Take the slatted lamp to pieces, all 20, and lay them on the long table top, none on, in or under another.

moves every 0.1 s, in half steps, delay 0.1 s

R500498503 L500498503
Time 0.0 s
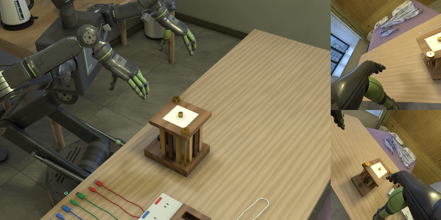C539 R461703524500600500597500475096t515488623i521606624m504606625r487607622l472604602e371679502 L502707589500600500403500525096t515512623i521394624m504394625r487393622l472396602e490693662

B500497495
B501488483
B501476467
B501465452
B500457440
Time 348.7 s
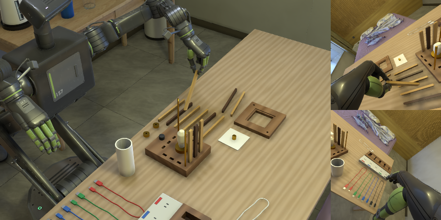C539 R403703469500600500580500440096t515488623i521606624m504606625r487607622l472604602e310679482 L523728585496600493413500550000t516462624i518445625m506455563r490457556l478458551e483702671

L563534565474494515500
L561542564475494512500
L560544562475494512500
L560546562475494512500
L562548561475494512500
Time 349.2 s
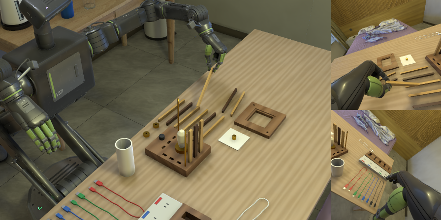C539 R403703469500600500580500440096t515488623i521606624m504606625r487607622l472604602e311679482 L539737602483593468411500546000t516462624i518445625m506455563r490457556l478458551e475711682

L559548560476494510500
L557550559476494510500
L549550551479494511500
L533546532488496507500
L516540513
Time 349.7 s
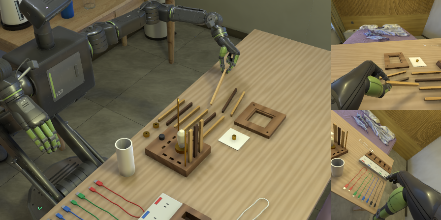C539 R403703469500600500580500440096t515488623i521606624m504606625r487607622l472604602e311679482 L555751617476581447409500541000t516462624i518445625m506455563r490457556l478458551e475714682

L505532502499500498500t504485494
Re502500499 L500524500e501496497
L502528506500500500500
L505532511
L506540515
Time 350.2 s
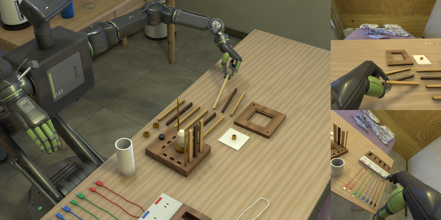C539 R403703469500600500580500440096t515488623i521606624m504606625r487607622l472604602e311679482 L557760620475580445409500541000t517462624i518445625m506455563r490457556l478458551e477715680

L506540515
L505540511
L503540507
L502534506
L502526504
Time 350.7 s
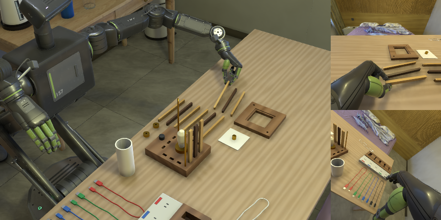C539 R403703469500600500580500440096t515488623i521606624m504606625r487607622l472604602e311679482 L559771623475580445409500541000t518462624i518445625m506455563r490457556l478458551e479717678

L501516502
L499508498
hold
hold
hold
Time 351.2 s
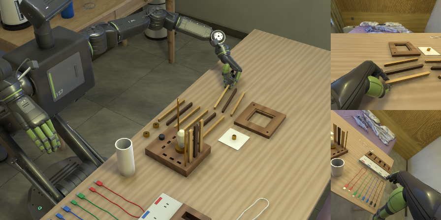C539 R403703469500600500580500440096t515488623i521606624m504606625r487607622l472604602e311679482 L559776624475580445409500541000t518462624i518445625m506455563r490457556l478458551e480718677

hold
hold
L498498496
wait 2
L497498499
hold
Lt501488496i501513495
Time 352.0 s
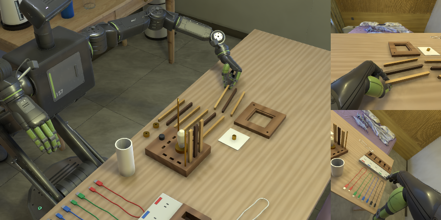C539 R403703469500600500580500440096t515488623i521606624m504606625r487607622l472604602e311679482 L559776623475580445409500541000t518462624i518445625m506455563r490457556l478458551e479718677

Lt500496499i500505499
Lt500501500i500499500
Lt500503500i500497500
Lt500505500i500495500
Lt499507500i499493500m500499503r500500503l500501501
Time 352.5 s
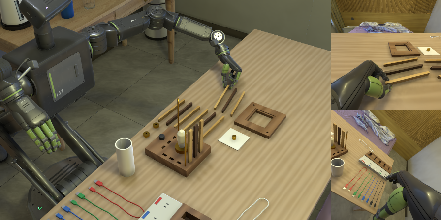C539 R403703469500600500580500440096t515488623i521606624m504606625r487607622l472604602e311679482 L559776623475580445409500541001t517465624i517442625m506455563r490457556l478458551e479718677

Li498495500m500500505r500502506l501502505
Lt498503500m500501504r500501504l500502504
L499496498t499502500i499498500m500502506r500502505l501502506
L499490498t499502500m500501505
L500482500i499498500m500499504r500502503l501500504
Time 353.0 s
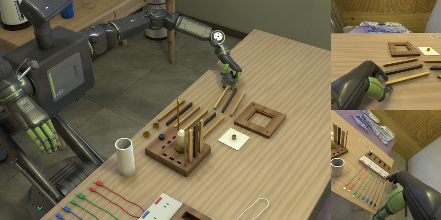C539 R403703469500600500580500440096t515488623i521606624m504606625r487607622l472604602e311679482 L559776623475580445409500541010t516471624i516435626m506457570r490459563l479461557e479718677

L500468500m500500502r500500502l500500502
L500456500m500500502r500500502
L499466498
L499486498
Lm500500501
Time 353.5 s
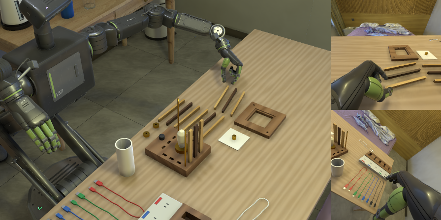C539 R403703469500600500580500440096t515488623i521606624m504606625r487607622l472604602e311679482 L559768623475580445409500541012t516472624i515433626m506457573r490460566l479461559e478717679

hold
L498496496
L496486484504502498500
L490470471507502495500
L485452452512502493500
L479438439519504492500
L478432431520506492500
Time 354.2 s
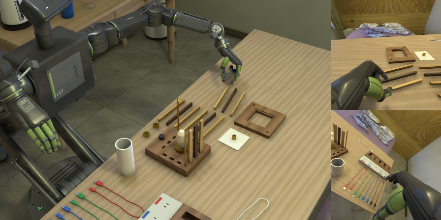C539 R403703469500600500580500440096t515488623i521606624m504606625r487607622l472604602e311679482 L557763618477583450409500542012t515472624i515433626m506457574r490460566l479461559e477715680

L479432429518504491500
L479432427518504491500e515470479
L479436427520504490500
L477444423518506491500
L475454417516504491500
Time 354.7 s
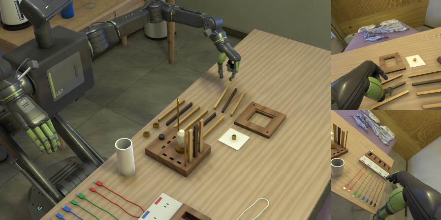C539 R403703469500600500580500440096t515488623i521606624m504606625r487607622l472604602e311679482 L552746599483593466411500546012t515472624i515433626m506457574r490460566l479461559e481708675

L474460416516504491500
L472462412518504491500e527460444
L472462412518504491500
L472460412515504489500
L473460414515504489500
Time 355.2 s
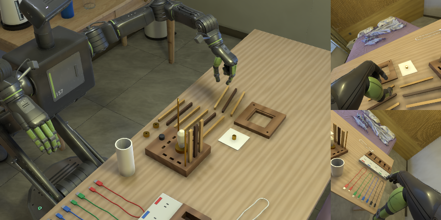C539 R403703469500600500580500440096t515488623i521606624m504606625r487607622l472604602e311679482 L545735577490598482413500549012t515472624i515433626m506457574r490460566l479461559e488699661

L473460414516504491500e515452420
L473460414516504491500
L473460414515504489500
L473462414515504489500
L473462414516504491500e491458404
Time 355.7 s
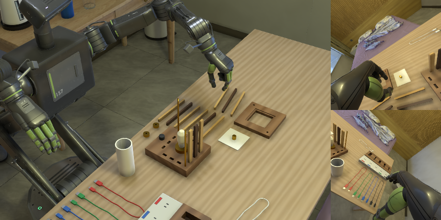C539 R403703468500600500580500440096t515488623i521606624m504606625r487607622l472604602e311679482 L539725554499600497415500553012t515472624i515433626m506457574r490460566l479461559e492688640

L473466418516504491500
L470470422515504489500
L466482428520506485500
L460494434525508481500
L456504440527508480500e466480417
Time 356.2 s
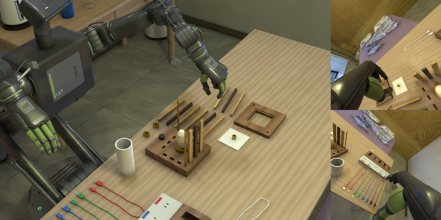C539 R403703468500600500580500440096t515488623i521606624m504606625r487607622l472604602e311679482 L531717532509599513417500556012t515472624i515433626m506457574r490460566l479461559e488679614

L454510445527508480500
L459522454523506482500
L468536465518504486500
L483544481510502492500
L494540496
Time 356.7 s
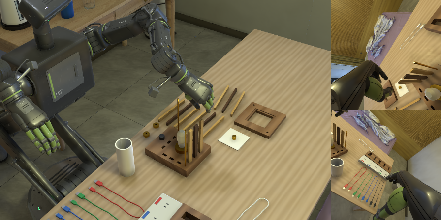C539 R403703468500600500580500440096t515488623i521606624m504606625r487607622l472604602e311679482 L521722518526591534421499561012t515472624i515433626m506457574r490460566l479461559e480677594

L499526503
hold
hold
hold
hold
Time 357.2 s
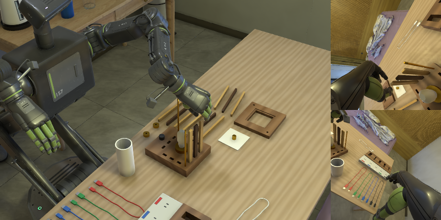C539 R403703468500600500580500440096t515488623i521606624m504606625r487607622l472604602e311679482 L520728518527590535421500561012t515472624i515433626m506457574r490460566l479461559e480680593

hold
L500498506
hold
hold
hold
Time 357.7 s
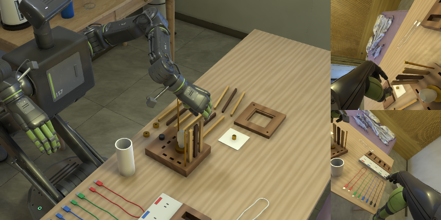C539 R403703468500600500580500440096t515488623i521606624m504606625r487607622l472604602e311679482 L520728518527590535421500561012t515472624i515433626m506457574r490460566l479461559e481680593

L501508502i500501500
L503518501i500502500
L502522504t500495499i501507498m500500499r500500499e501504497
L500522504t499496500i500504500m500499500r500500501
L499516503t500496499i501504499r500500499
L501512502t500492498i501508498m500500498r500500498l500499498
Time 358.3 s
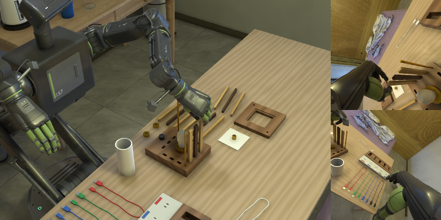C539 R403703468500600500580500440096t515488623i521606624m504606625r487607622l472604602e311679482 L521732518527590535421500561007t515469624i515438625m506457574r490460566l479461559e481681593

Lt500499500i500502500m500501500r500499500l501500500
L499500503t501495499i501506499m500500499r500500499l500500499
Lt500503501i500497501m500500501r500500501l500500501
Lt501494499i501505498m500500499r500500499l500500499
Lt501489497i502511496m500500497r500500497l501500497
